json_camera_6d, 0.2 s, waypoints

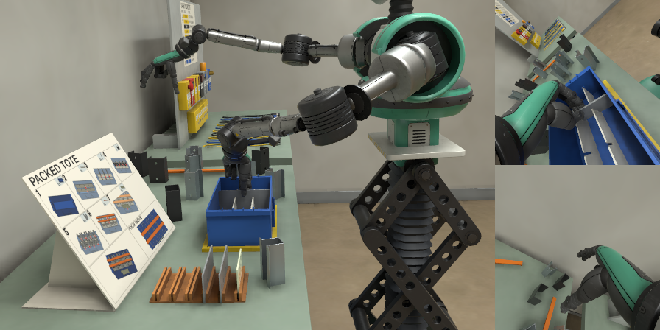R -295 -261 1755, -16 95 28, -98 -20 9, 96, tips 15 -12 123, 23 106 124, 6 106 125, -10 40 66, -21 39 59. L -9 71 1427, 3 95 31, -6 31 -95, 0, tips 15 -40 124, 26 -51 125, 7 -51 125, -10 -43 56, -22 -42 51. Base. Camera 507, -4 -97 -25
{"right": {"position": [-0.295, -0.261, 1.755], "rotation": [-0.142, 0.258, -0.956, -0.976, -0.196, 0.092], "gripper": 0.096, "thumb": [0.015, -0.012, 0.123], "index": [0.023, 0.106, 0.124], "middle": [0.006, 0.106, 0.125], "ring": [-0.010, 0.040, 0.066], "little": [-0.021, 0.039, 0.059]}, "left": {"position": [-0.009, 0.071, 1.427], "rotation": [0.998, -0.010, -0.065, -0.059, 0.309, -0.949], "gripper": 0.000, "thumb": [0.015, -0.040, 0.124], "index": [0.026, -0.051, 0.125], "middle": [0.007, -0.051, 0.125], "ring": [-0.010, -0.043, 0.056], "little": [-0.022, -0.042, 0.051]}, "base": [0.000, 0.000, 0.000]}

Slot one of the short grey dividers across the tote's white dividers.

{"right": {"position": [-0.295, -0.261, 1.755], "rotation": [-0.142, 0.258, -0.956, -0.976, -0.196, 0.092], "gripper": 0.096, "thumb": [0.015, -0.012, 0.123], "index": [0.023, 0.106, 0.124], "middle": [0.005, 0.106, 0.125], "ring": [-0.010, 0.041, 0.066], "little": [-0.021, 0.038, 0.060]}, "left": {"position": [-0.008, 0.086, 1.431], "rotation": [0.998, -0.010, -0.067, -0.060, 0.308, -0.949], "gripper": 0.000, "thumb": [0.017, -0.076, 0.103], "index": [0.020, -0.038, 0.119], "middle": [0.004, -0.032, 0.112], "ring": [-0.011, -0.042, 0.056], "little": [-0.022, -0.042, 0.051]}, "base": [0.000, 0.000, 0.000]}
